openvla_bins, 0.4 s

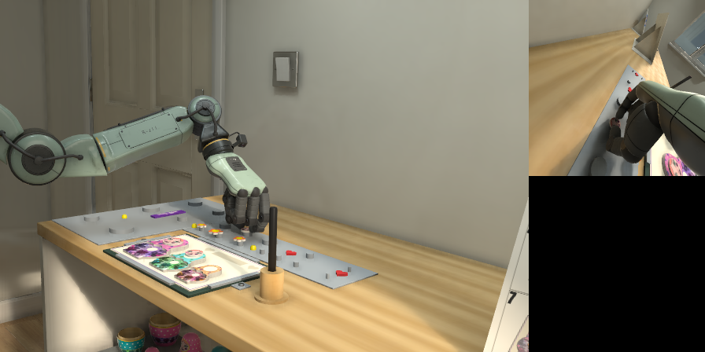R -38 115 1200, -2 98 18, 66 15 -73, 8, tips 22 36 129, 24 73 131, 8 53 80, -13 49 72. Camera 1140, 3 -98 -18

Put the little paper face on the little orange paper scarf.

128 120 126 128 128 128 0 128 128 128 128 128 128 128 128 127 128 129 126
